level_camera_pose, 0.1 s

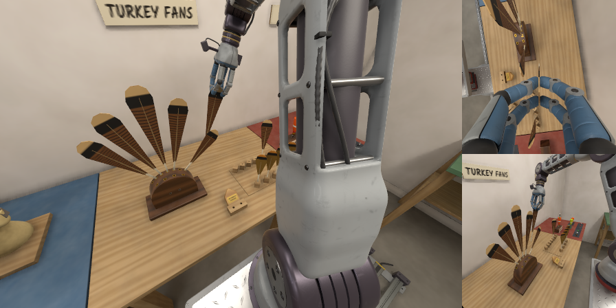R -49 197 586, -30 94 -16, -38 3 92, 0, tips 18 -5 146, 18 6 146, -18 6 145, -18 -5 145. Base. Camera 590, 0 65 76, 100 0 0
R488549396470594484462503592000t500500500i500500500m500500500r500500500 B500500500

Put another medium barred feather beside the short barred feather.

R480549391462590480455501589000t500527482i500460470m500463472r500538471
